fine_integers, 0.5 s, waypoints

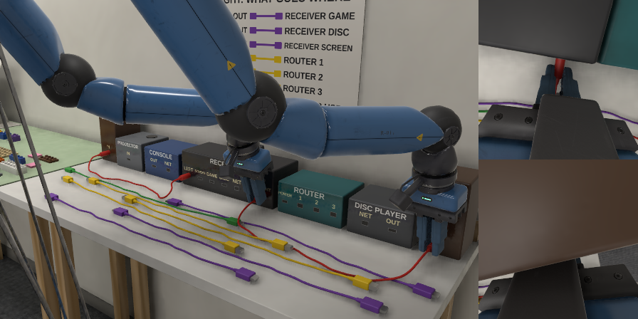R 547 -503 37, 19 -3 -98, -12 -99 0, 13. L 543 -120 38, 35 0 -94, 0 -100 0, 13. Base. Camera -266 -700 426, 76 59 -29, 61 -79 0
54706,-50330,3690,31058,-1837,3059,1278,54282,-12009,3830,-30905,29,-5519,1266,0,0,0

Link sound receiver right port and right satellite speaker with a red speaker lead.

55684,-50477,3593,31067,-1855,3039,0,54752,-12022,3723,-30893,43,-5487,0,-51,-2,-8
